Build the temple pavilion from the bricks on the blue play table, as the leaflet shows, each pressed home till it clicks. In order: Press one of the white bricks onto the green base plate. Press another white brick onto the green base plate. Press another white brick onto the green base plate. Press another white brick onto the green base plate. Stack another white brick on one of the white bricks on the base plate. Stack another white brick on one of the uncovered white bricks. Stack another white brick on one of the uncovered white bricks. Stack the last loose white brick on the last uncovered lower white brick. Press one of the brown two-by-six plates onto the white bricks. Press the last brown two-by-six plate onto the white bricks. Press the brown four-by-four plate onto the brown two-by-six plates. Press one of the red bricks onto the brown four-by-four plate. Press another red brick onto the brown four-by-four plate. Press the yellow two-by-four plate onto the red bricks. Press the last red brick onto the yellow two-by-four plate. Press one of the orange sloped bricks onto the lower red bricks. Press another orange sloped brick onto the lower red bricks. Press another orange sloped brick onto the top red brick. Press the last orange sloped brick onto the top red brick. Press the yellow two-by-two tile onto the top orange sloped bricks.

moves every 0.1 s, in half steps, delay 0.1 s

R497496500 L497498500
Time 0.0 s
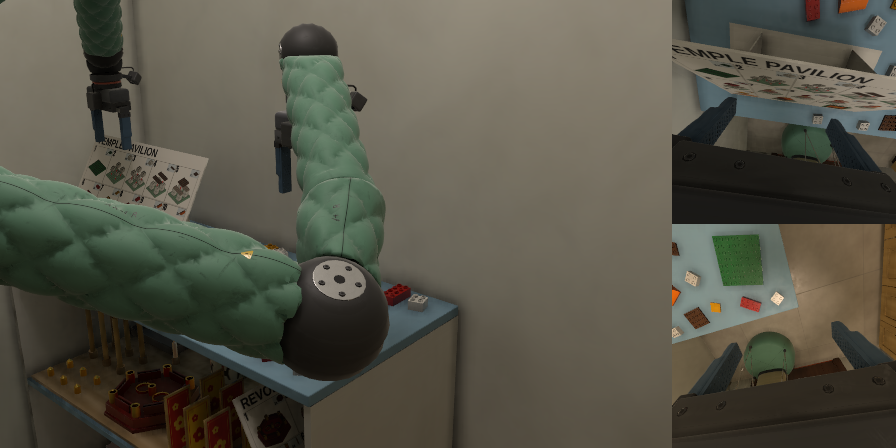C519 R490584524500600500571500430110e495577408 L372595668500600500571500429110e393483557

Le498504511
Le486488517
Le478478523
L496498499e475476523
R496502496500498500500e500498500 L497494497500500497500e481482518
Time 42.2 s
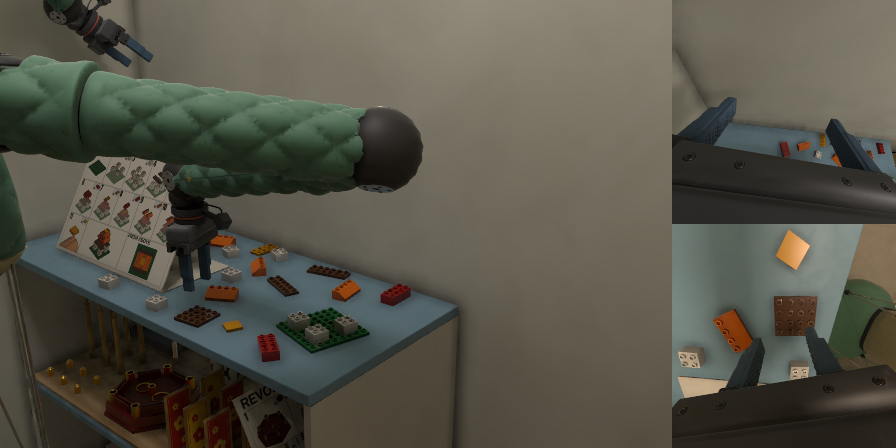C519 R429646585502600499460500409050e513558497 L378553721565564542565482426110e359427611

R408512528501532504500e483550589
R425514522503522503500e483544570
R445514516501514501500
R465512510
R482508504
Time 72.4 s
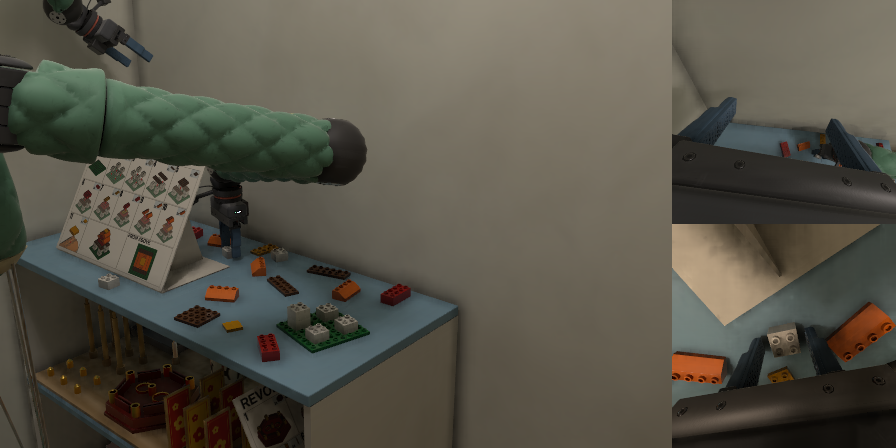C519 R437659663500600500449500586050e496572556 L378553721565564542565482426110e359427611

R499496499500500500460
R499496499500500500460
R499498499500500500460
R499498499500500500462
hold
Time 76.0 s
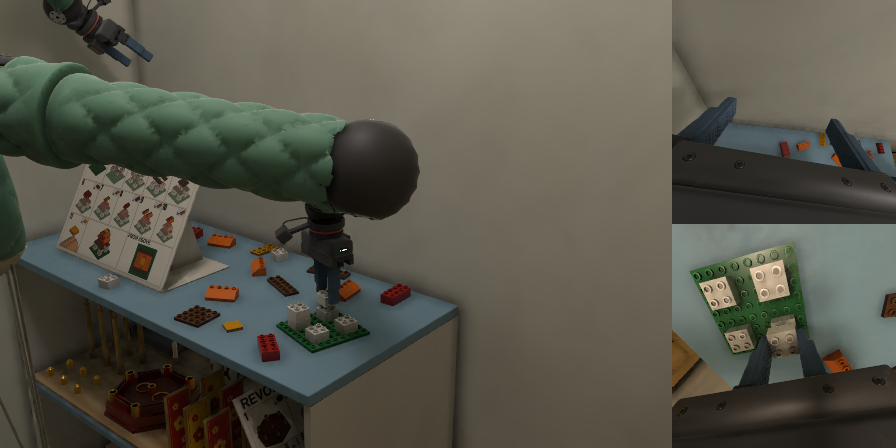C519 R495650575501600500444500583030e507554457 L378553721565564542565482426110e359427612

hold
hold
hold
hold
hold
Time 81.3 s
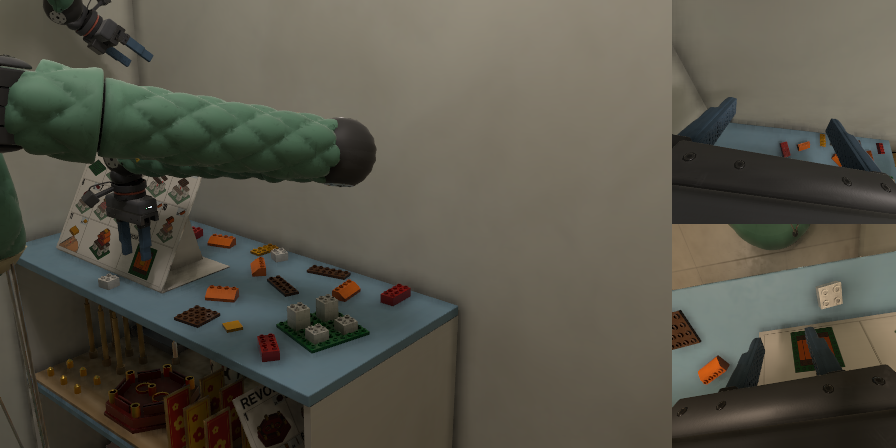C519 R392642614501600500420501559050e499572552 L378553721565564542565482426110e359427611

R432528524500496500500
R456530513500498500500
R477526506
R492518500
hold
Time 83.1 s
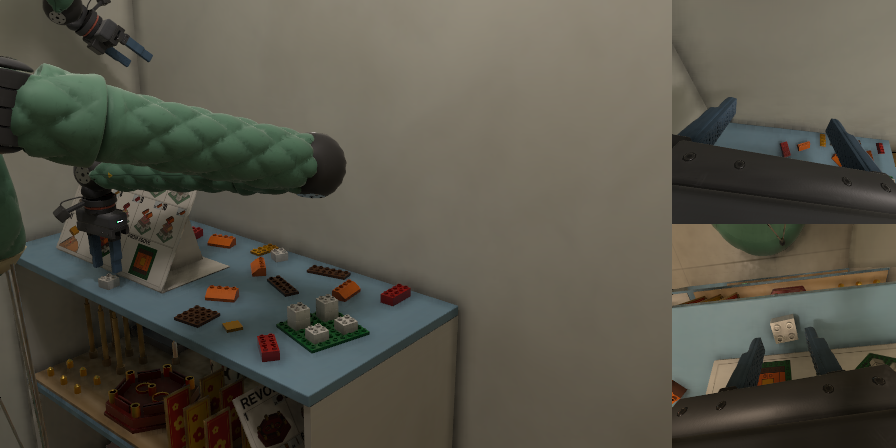C519 R377652619500600500417500556050e488581566 L378553721565564542565482426110e359427611

R499534499
R499530499
R499520499
hold
hold
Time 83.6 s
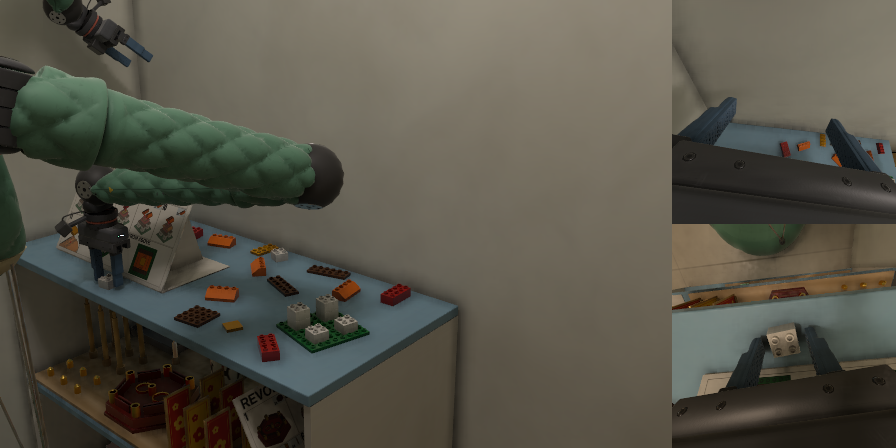C519 R376659620500600500417500556050e487585565 L378553721565564542565482426110e359427611

hold
R499498499500500500460
R499498499500500500460
R499498499500500500460e501496499
R501498499500500500460e503494497
R501498499500500500469e503496497
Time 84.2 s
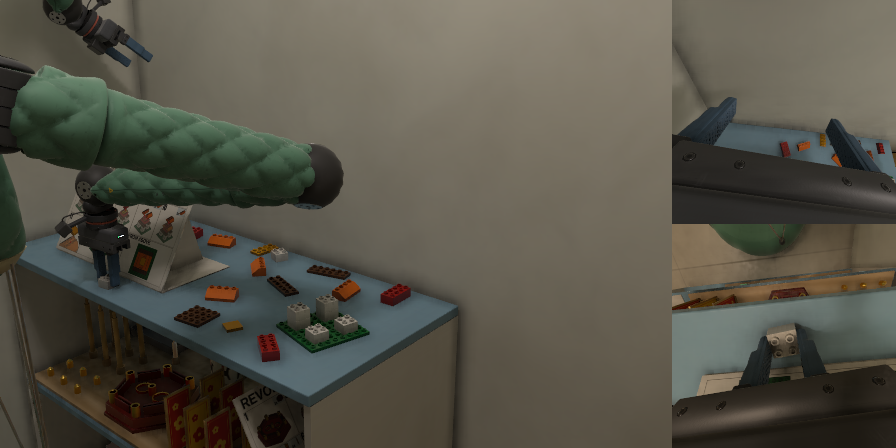C519 R376659620500600500417500556031e487585565 L378553721565564542565482426110e359427611

Re503498497
hold
hold
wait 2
R501482496
R511468491
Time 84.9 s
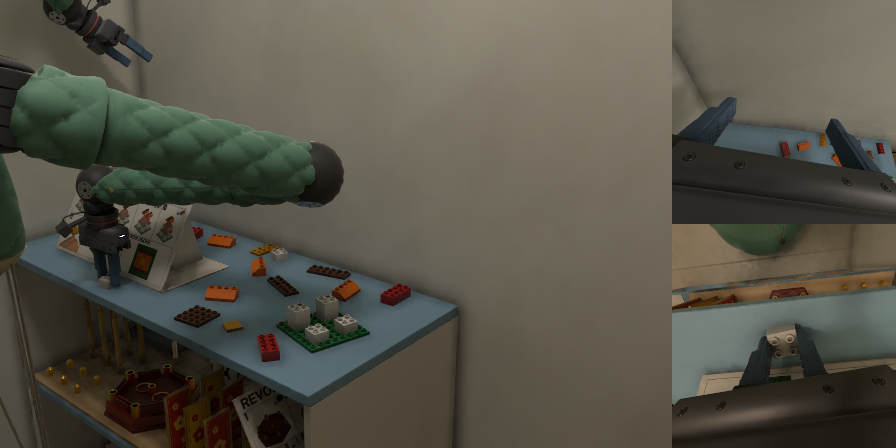C519 R377659620500600500417500556030e487585565 L378553721565564542565482426110e359427611

R536458477500504500500
R560458461500506500500
R584464448500508500500e565460402
R597474441500510500500e565460385
R602484438500510500500e560464372
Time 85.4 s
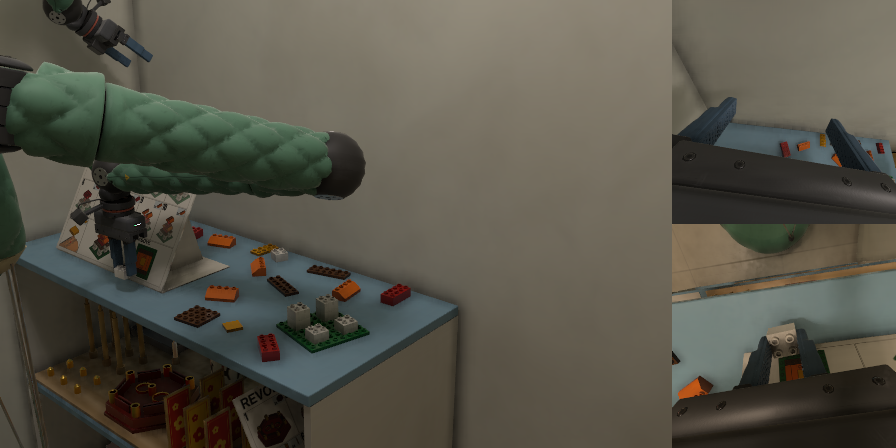C519 R390650612500600500420500560030e496578553 L378553721565564542565482426110e359427611

R600488438500510500500e552466369
R600490441499510499500e546462369
R600490441499510499500
R601488439500510500500
R597488441500510500500e521466364
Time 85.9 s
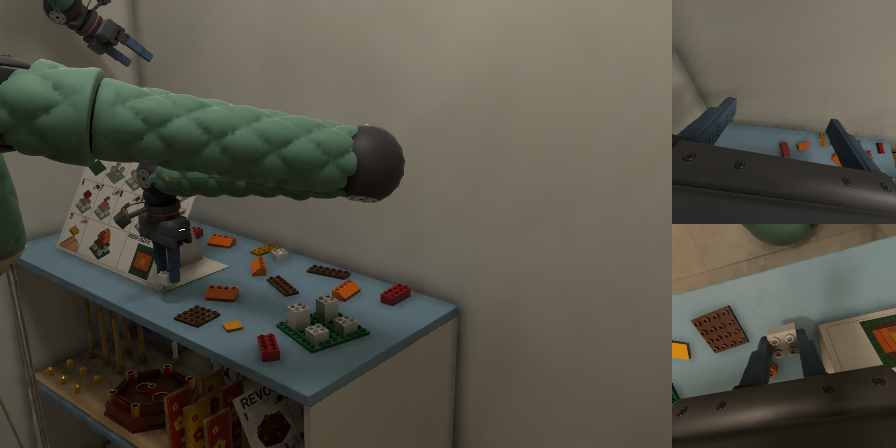C519 R417648596500600500425500567030e509568520 L378553721565564542565482426110e359427611

R600488441499510499500e514464365
R600488441499510499500e505464368
R600488441499510499500e500462368
R600490441500510500500e491464371
R600488441500510500500
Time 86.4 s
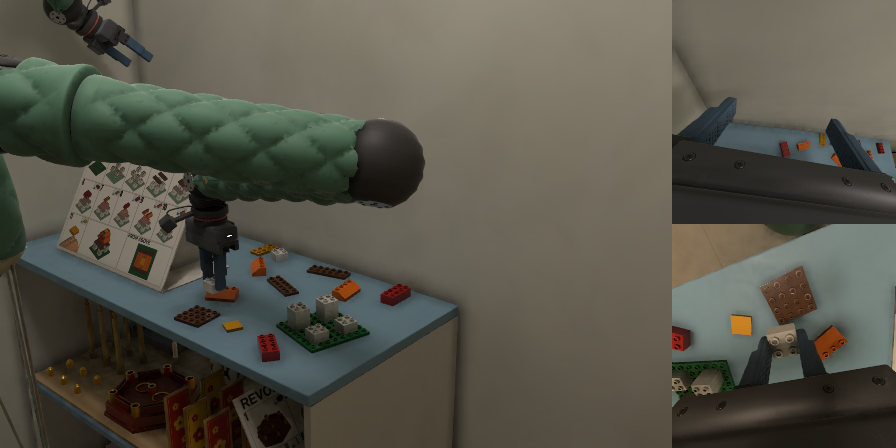C519 R443645581500600500432500573030e512559485 L378553721565564542565482426110e359427611

R600490441499510499500
R600488441499510499500
R598488442500510500500e472474397
R598490442501510499500e469474408
R598492442500510497500
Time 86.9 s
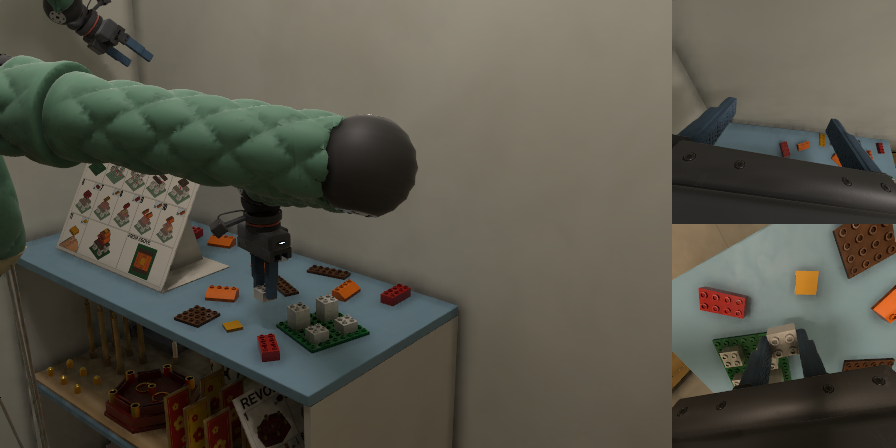C519 R469643566499600500438499579030e506552453 L378553721565564542565482426110e359427612

R593500445499510499500
R580510452500508500500
R559524465
R536532477499502499500
R514530489
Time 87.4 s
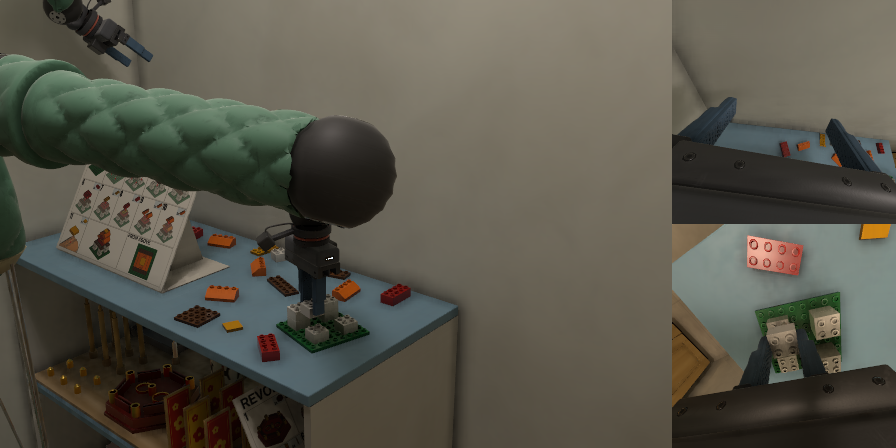C519 R489646554499600500444499583030e499549435 L378553721565564542565482426110e359427612

R503522497
R496508501501500499500
R497500500
hold
hold
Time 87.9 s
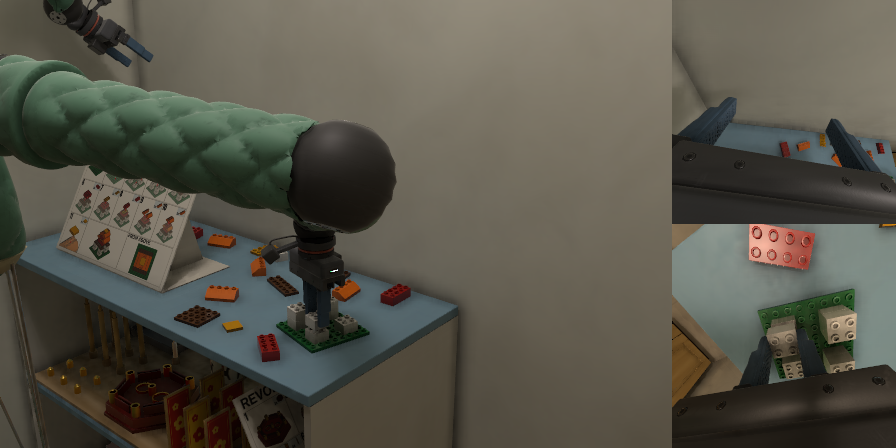C519 R491651553500600500444500583030e499550435 L378553721565564542565482426110e359427612

hold
hold
R496498501
R494496503
hold
hold
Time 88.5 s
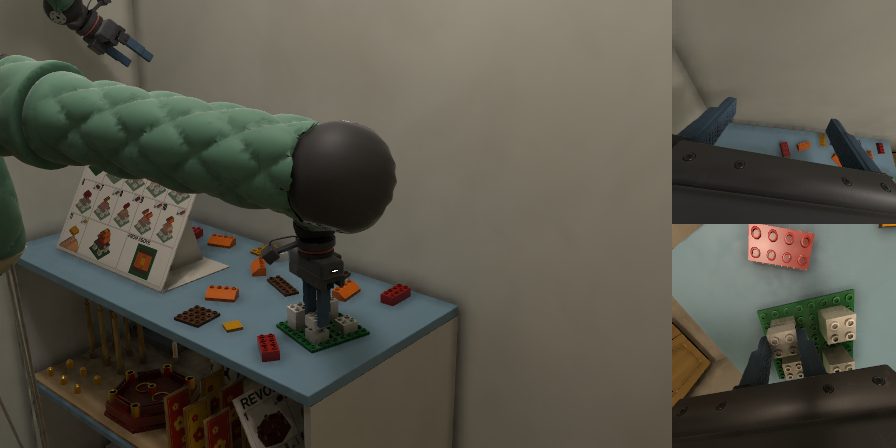C519 R490651553500600500444500583030e499550436 L378553721565564542565482426110e359427612

hold
R497500500
R497502500
R497504500
R499506501
R497508500
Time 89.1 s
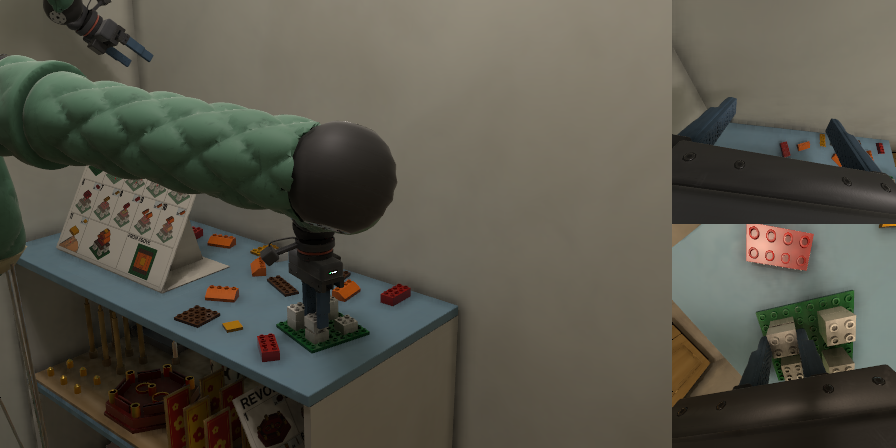C519 R490652553500600500444500583030e499551436 L378553721565564542565482426110e359427612

R497512500
R499514499
R499514499
hold
hold
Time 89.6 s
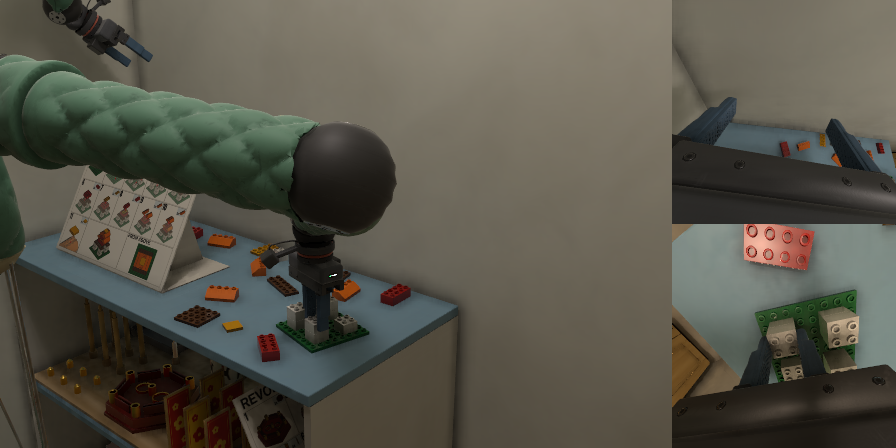C519 R490653553500600500444500583030e499551437 L378553721565564542565482426110e359427612

R499506499
R499502499
R499500499
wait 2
R496500499500502500514
R496500499500502500512e506496511
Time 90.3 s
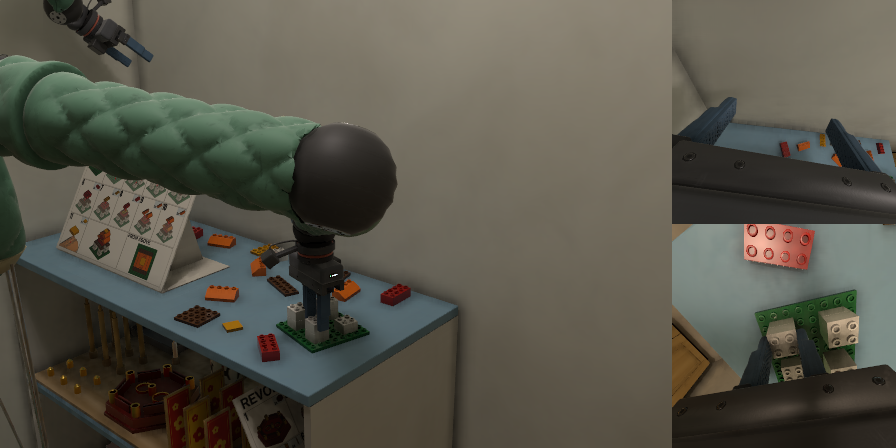C519 R490653553500600500444500583030e499551436 L378553721565564542565482426110e359427612

hold
hold
R497488500
R497474500
R496452504500494500500
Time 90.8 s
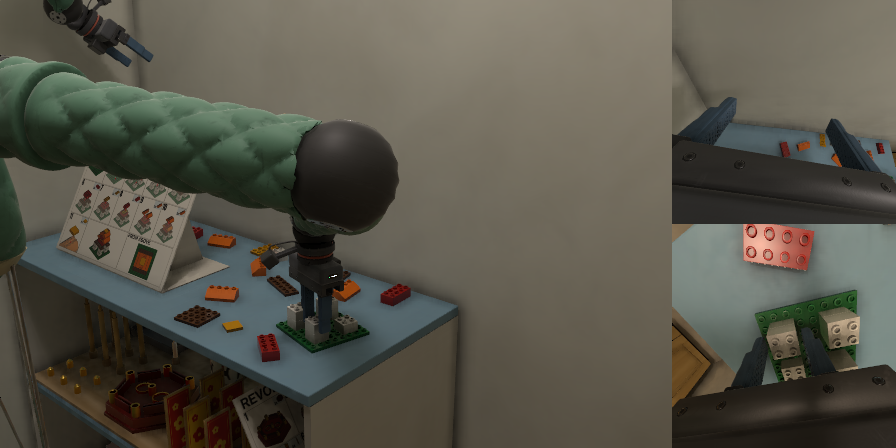C519 R490653553500600500445500583042e499550437 L378553721565564542565482426110e359428612

R494430511499484501500
R492428528499468501508
R486442548499450501500
R481462565499438501500
R478478574499434501500e536498586
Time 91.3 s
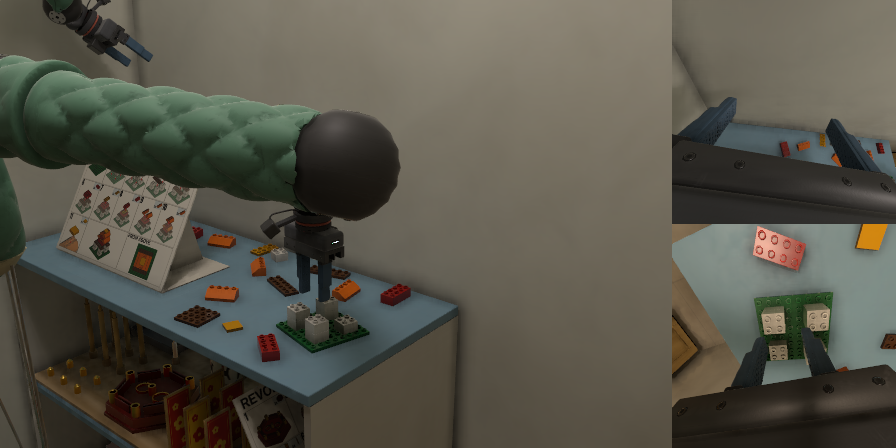C519 R489639559499600500428500570046e500548439 L378553721565564542565482426110e359428612

R480492575497434500500e537500594
R480500575497436500500e534502597
R478504577497434500500e531504603
R478504574497434500500e527502599
R478506574497434500500
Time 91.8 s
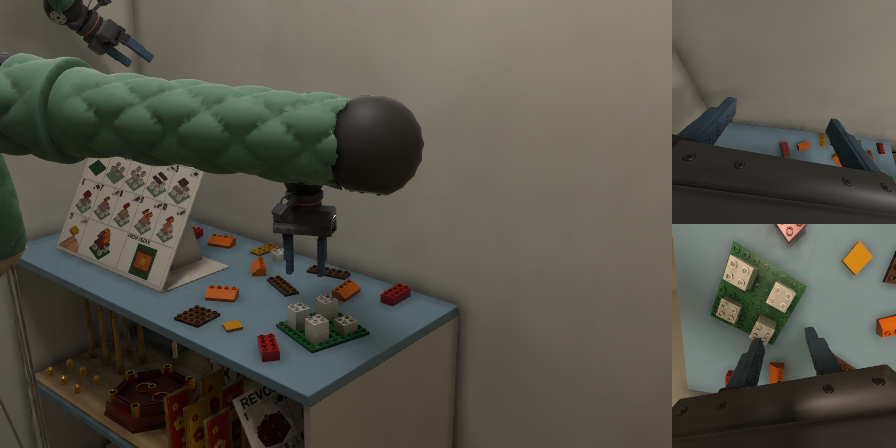C519 R484637578499600497402500518050e509547461 L378553721565564542565482426110e359427612

R480508575497434500500
R480506575499436499500
R480506575499434499500
R480508575499434499500e508500595
R480508578499434499500e504498602
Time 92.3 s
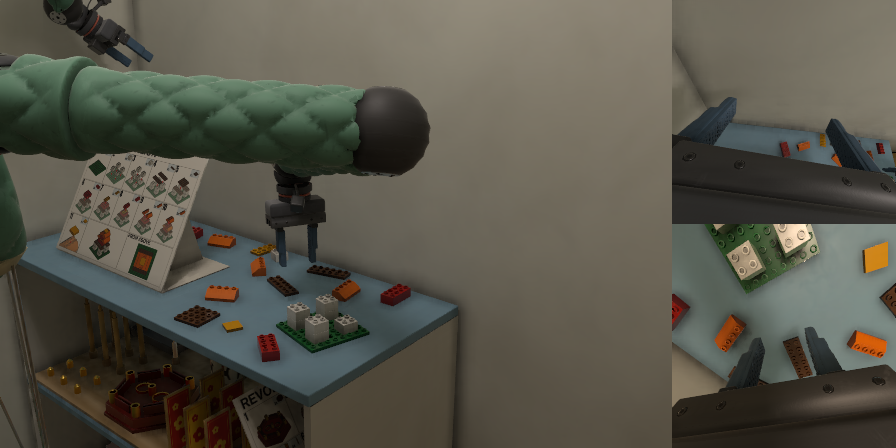C519 R480640597502600494408500460050e513548485 L378553721565564542565482426110e359428611

R480506578499434499500
R480506578499434499500
R481506577500434497500
R480506578500434497500
R480506575500436497500e490498588
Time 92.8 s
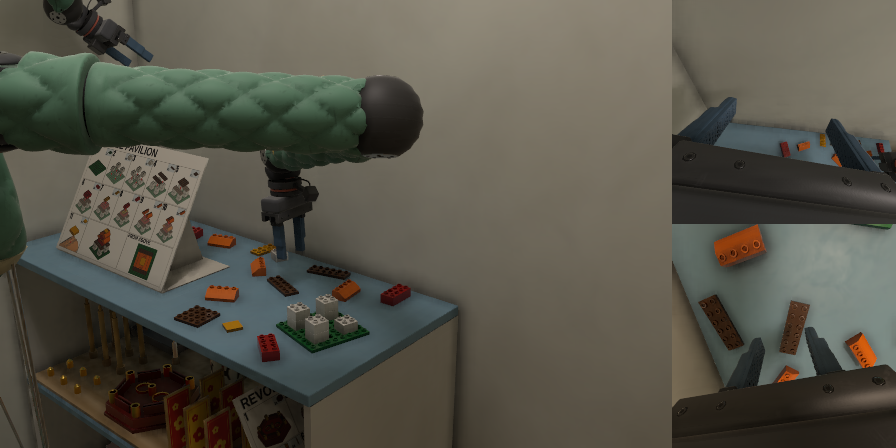C519 R475642617507600495446500416050e513548508 L378553721565564542565482426110e359427611

R480506578500434497500
R480506578500434497500
R480506575500434497500
R480508578500434497500
R480510578503434497500
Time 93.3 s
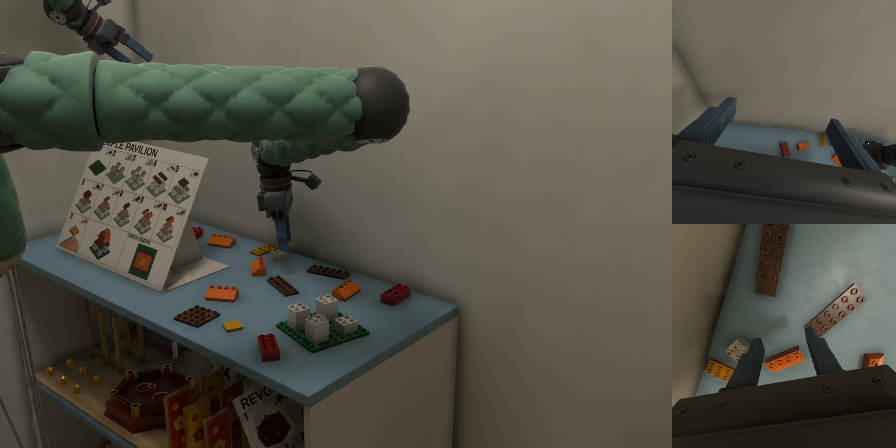C519 R471645637510599500502499400050e510547528 L378553721565564542565482426110e359427611

R478512574503442497500
R482512564501458499500
R485512550501474499500
R489512531501488499500
R493510516e490508524
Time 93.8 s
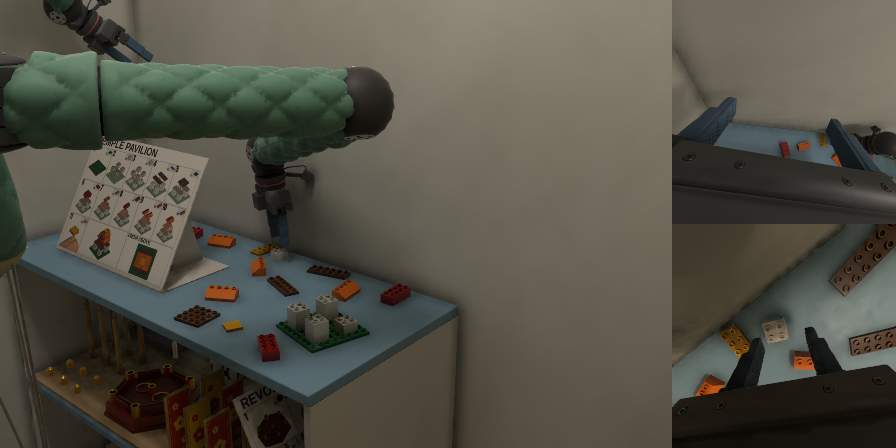C519 R467648654510599505543500410050e506549542 L378553721565564542565482426110e359427610

hold
R500498500500500500500
hold
hold
R497508500
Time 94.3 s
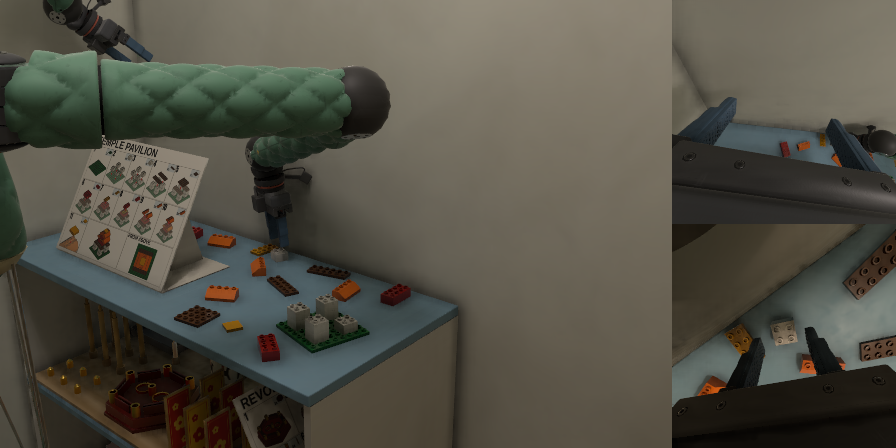C519 R466650657511599505546500411050e505549545 L378553721565564542565482426110e359427611

R496520499500502500500
R496530499
R497534500500502500500
R497528500
R497520500
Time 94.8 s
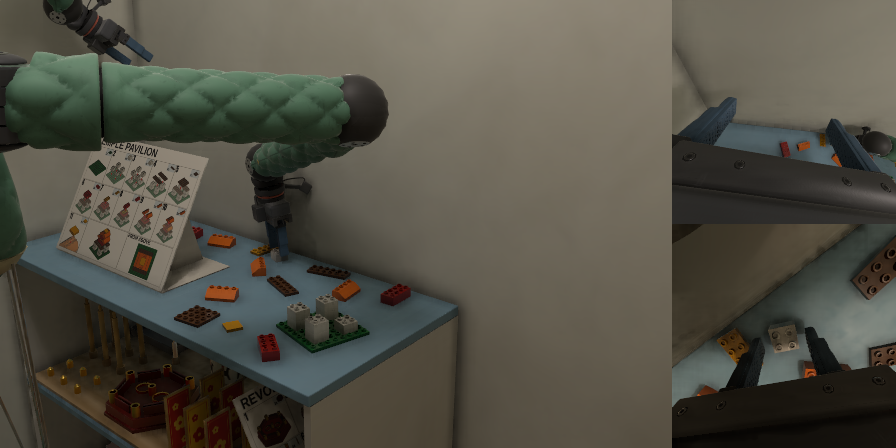C519 R466657657510599505545500411050e504553546 L378553721565564542565482426110e359427611

hold
hold
R499496499
R499498499500500500460
R499498499500500500460
R497498500500500500460
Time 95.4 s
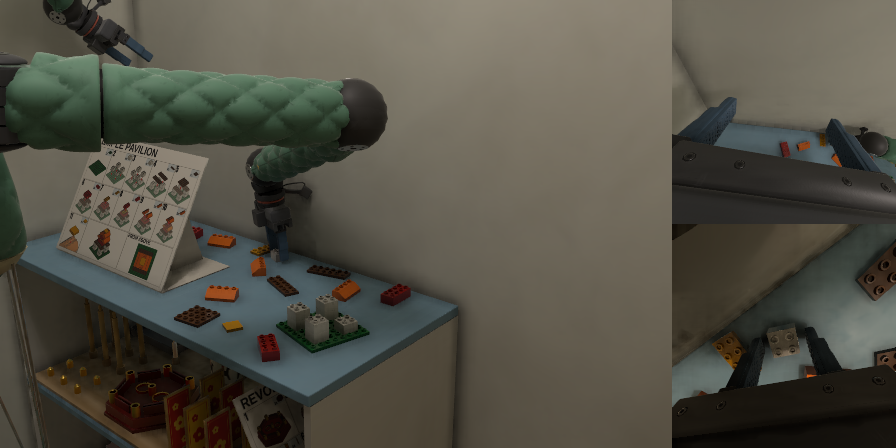C519 R466659657511599505545500411050e504555546 L378553721565564542565482426110e359427611

R497496500501500499460
hold
hold
hold
hold
hold
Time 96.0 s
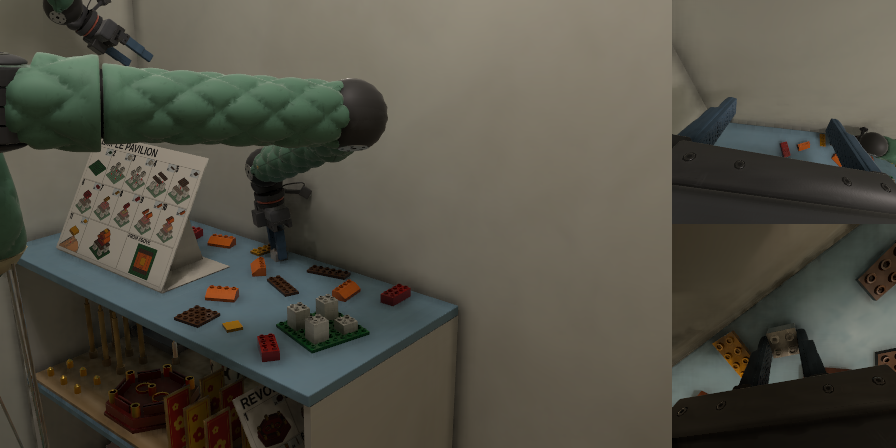C519 R466659657511599506545500411030e504555546 L378553721565564542565482426110e359427611

R500482494500502500500
R503468486500504500500
R514456463500514500500
R523456439500526500500
R531462422500536500500
R533474412497538500500e520490430
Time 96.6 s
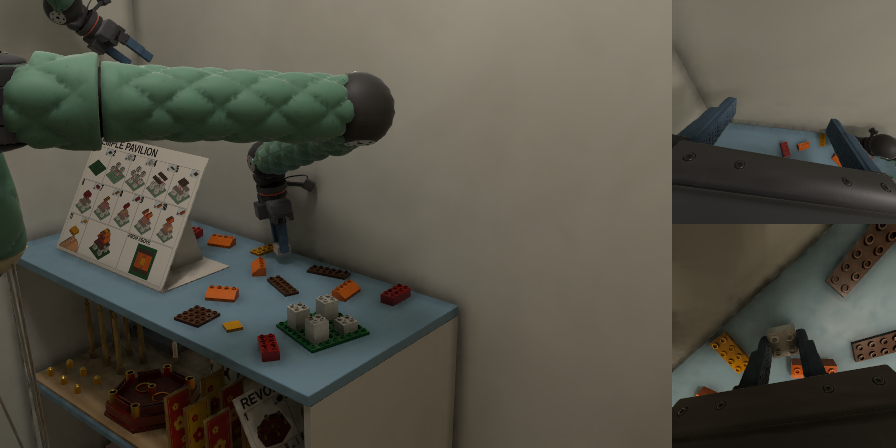C519 R469652650511599505536501407030e507551538 L378553721565564542565482426110e359427611

R534482408497540500500e519492426
R534486410500540500500e516496423
R534488410500540500500e514496419
R534488410500540500500
R534488410497540500500
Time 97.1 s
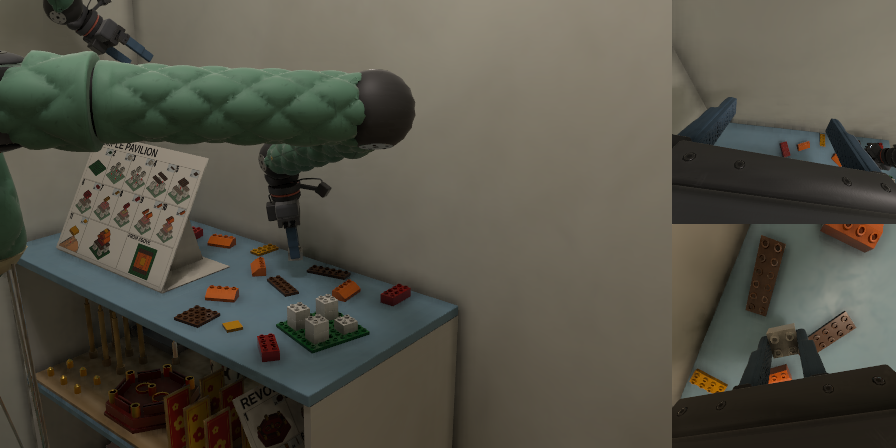C519 R478647627512599501501501400030e513547516 L378553721565564542565482426110e359427611

R534488408497542500500
R533488409500542500500
R531488410500540500500
R533488409499540499500e497494417
R533488412499540499500
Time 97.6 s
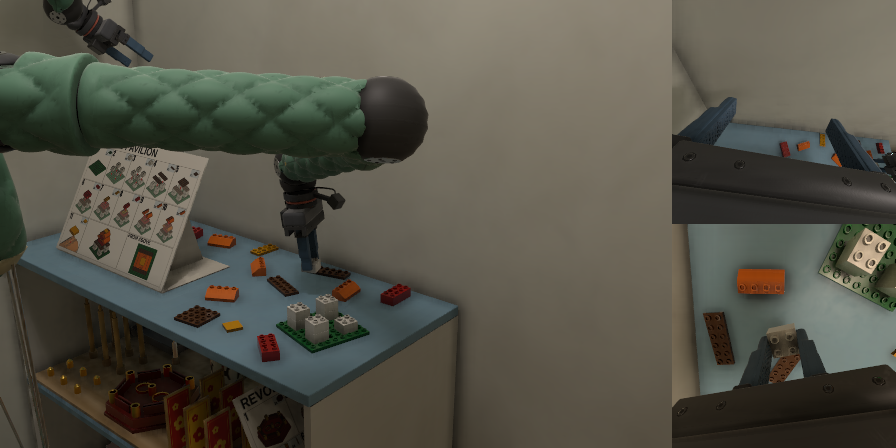C519 R487645604511599496465500406030e514547492 L378553721565564542565482426110e359427611

R534488410499540499500
R534488410500540500500
R531488410500540500500
R533492409500540500500e482494418
R531500410499540501500
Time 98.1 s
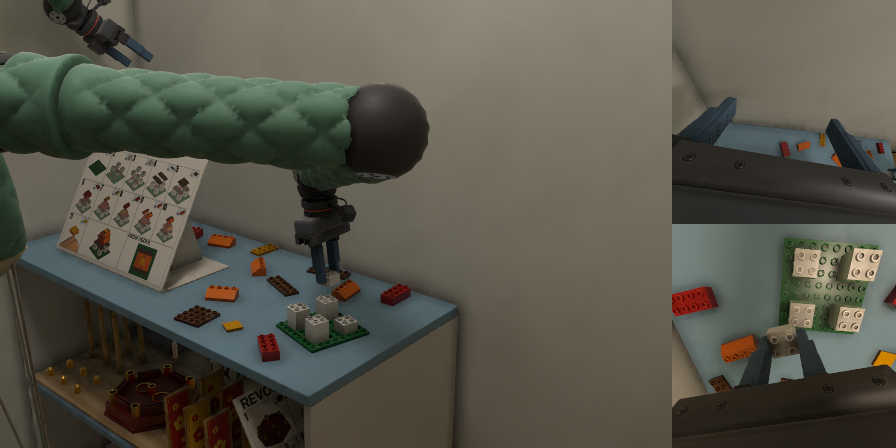C519 R496643581510599492435500424030e511546468 L378553721565564542565482426110e359427612

R530508418497536500500
R523522436499526499500
R515532459499514499500
R507528482
R500520494
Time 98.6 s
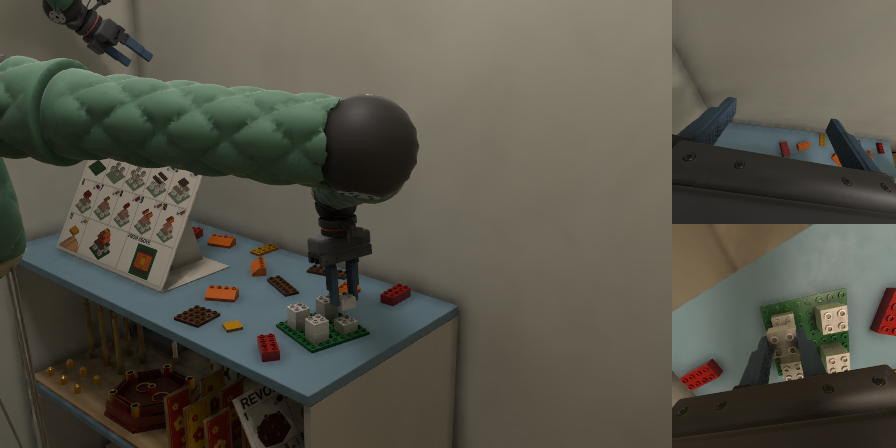C519 R503647563507599490417500444030e506546451 L378553721565564542565482426110e359428611

R497510500
hold
R497496500
hold
R497494500
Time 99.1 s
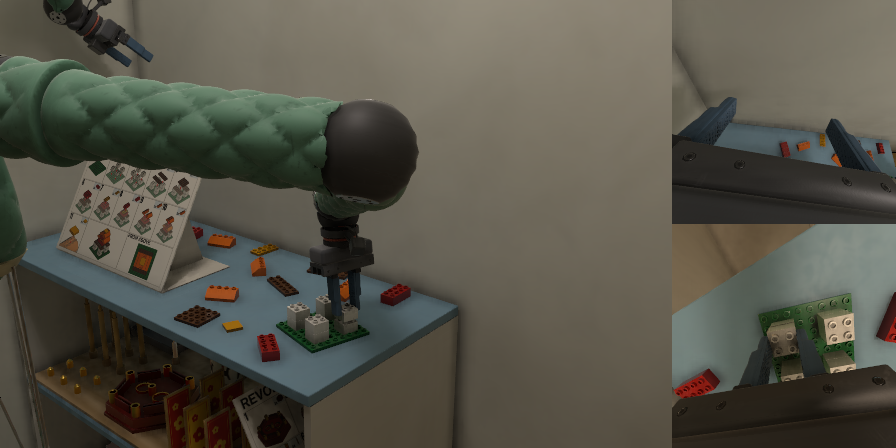C519 R504650562507599489417500444030e506547451 L378553721565564542565482426110e359428611

R499484501
R502476507
R512478522503500500500
R525486541
R539498557501500501500e521498565
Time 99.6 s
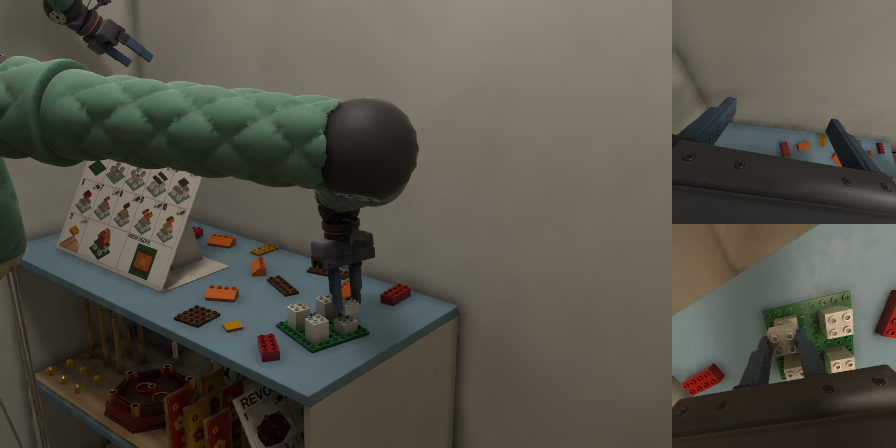C519 R505647564507599490417500444030e506547452 L378553721565564542565482426110e359428611

R548510569
R545524566503500500500
R533536552503500500500
R520536531
R507534515
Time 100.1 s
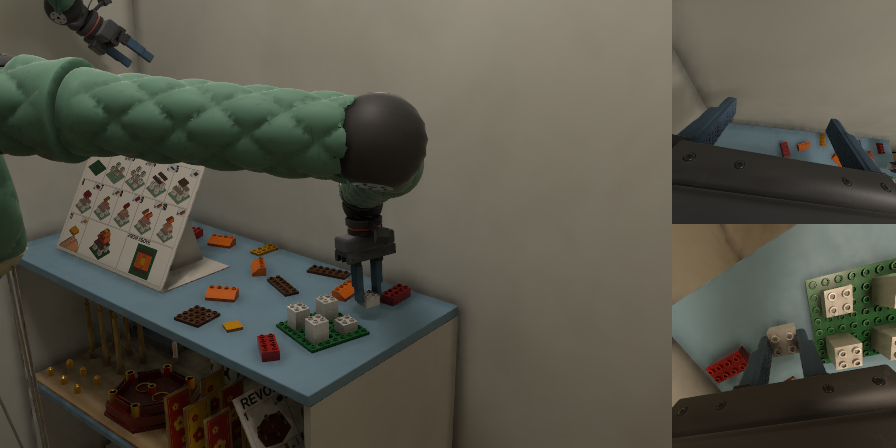C519 R515651578506599491417500444030e510548467 L378554721565564542565482426110e359428611

R500528503
R499518501501500499518
hold
R497500500500500500500
hold
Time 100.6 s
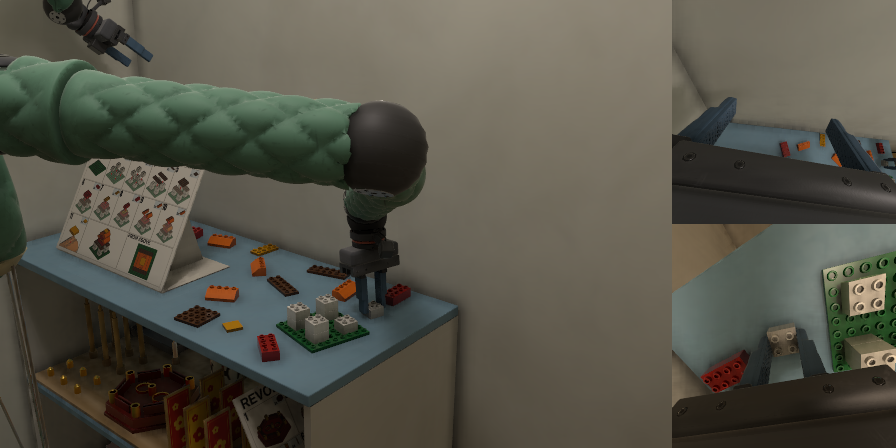C519 R517658581506599492417500444032e511551470 L378553721565564542565482426110e359428611

hold
hold
hold
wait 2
R497496497
hold
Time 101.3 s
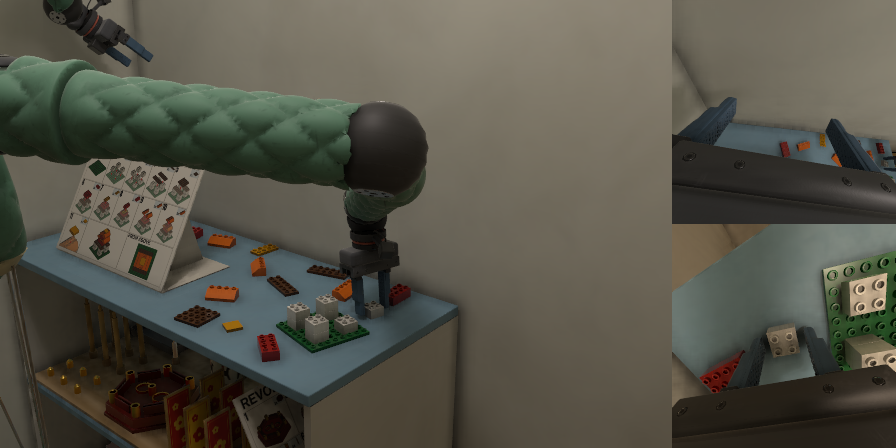C519 R517659581506599492417500444048e511551470 L378553721565564542565482426110e359428611

hold
R497496500
hold
R497494500500500500505
R497486500
R497474500
R497460500503500503497
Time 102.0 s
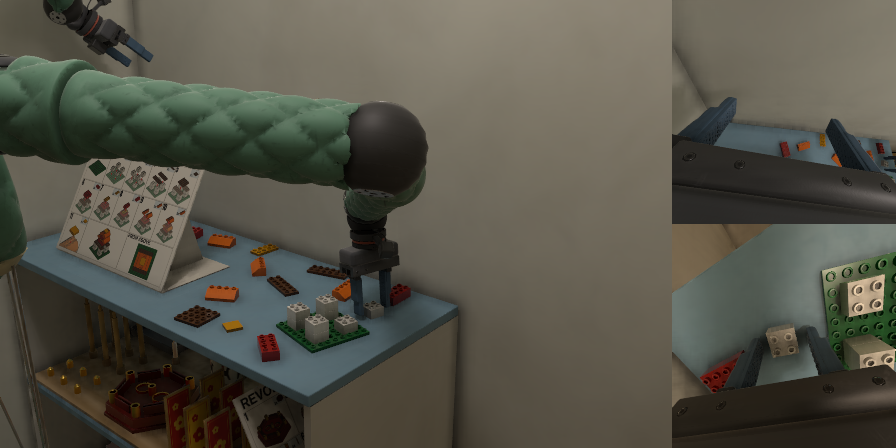C519 R517658581506600492417500444053e511551470 L378553721565564542565482426110e359428611

R497454500507500504500e498484490
R499460499510500507500
R499472499510500507500
R497492497509500506500
R497502500
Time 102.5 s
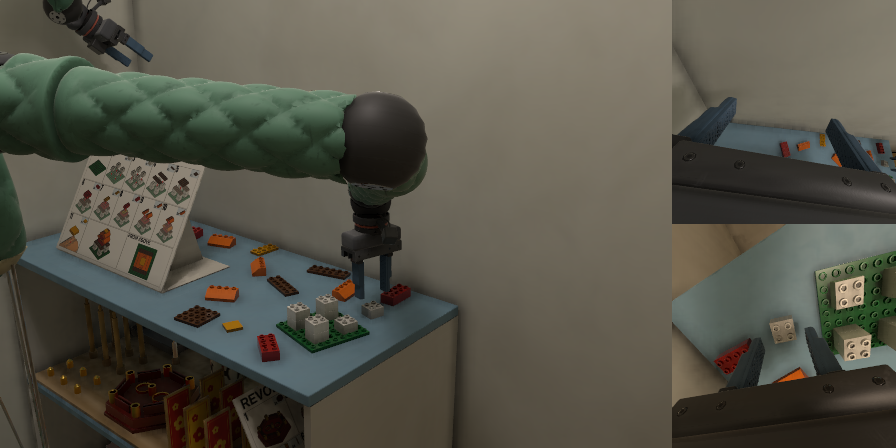C519 R517649581501600498417500444050e510547464 L378553721565564542565482426110e359427612

R497504500501500501500
hold
hold
hold
R497508500
